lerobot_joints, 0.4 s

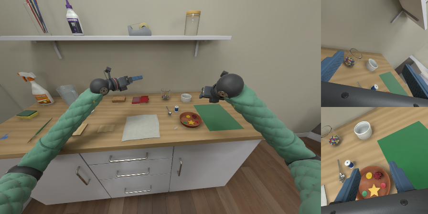R joints 43 51 -22 140 -140 106 60, 658 -315 1116, 76 -9 -65, -20 -98 -9, 54. L joints 46 38 -31 119 -122 42 35, 808 92 1177, 66 -74 -7, -65 -62 44, 110. Torso joints 630. Camera 151 -9 1408, 83 -7 -56, -9 -100 0
{"right_j1.pos": 42.6, "right_j2.pos": 51.2, "right_j3.pos": -22.0, "right_j4.pos": 139.7, "right_j5.pos": -140.3, "right_j6.pos": 106.2, "right_j7.pos": 60.3, "right_grip.pos": 49, "left_j1.pos": 46.5, "left_j2.pos": 38.5, "left_j3.pos": -31.3, "left_j4.pos": 119.3, "left_j5.pos": -122.4, "left_j6.pos": 42.1, "left_j7.pos": 35.3, "left_grip.pos": 100, "t1.pos": 630.3}

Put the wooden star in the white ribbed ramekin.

{"right_j1.pos": 57.7, "right_j2.pos": 50.5, "right_j3.pos": -44.8, "right_j4.pos": 139.0, "right_j5.pos": -135.2, "right_j6.pos": 116.0, "right_j7.pos": 83.8, "right_grip.pos": 49, "left_j1.pos": 46.4, "left_j2.pos": 38.5, "left_j3.pos": -31.3, "left_j4.pos": 119.4, "left_j5.pos": -122.4, "left_j6.pos": 42.0, "left_j7.pos": 35.2, "left_grip.pos": 100, "t1.pos": 631.4}
